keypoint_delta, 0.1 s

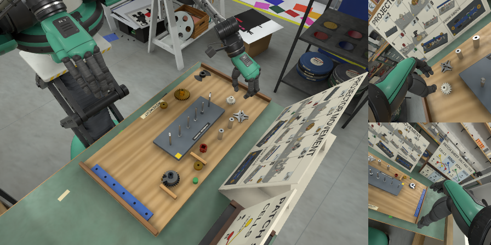R -202 399 446, 0 100 0, 71 0 -70, 96, tips 15 -12 123, 21 106 124, 4 106 125, -13 107 122, -28 104 102. L 210 652 647, 3 100 -3, -73 4 68, 29, tips 15 -25 125, 24 -69 126, 6 -69 126, -10 -40 66, -21 -39 60. Base. Camera 724, 1 79 61, 100 -1 0

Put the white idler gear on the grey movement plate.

R500500500 L481497504502500495500501506t500500500i500501500m500500500r500500500l500500499 B500500500
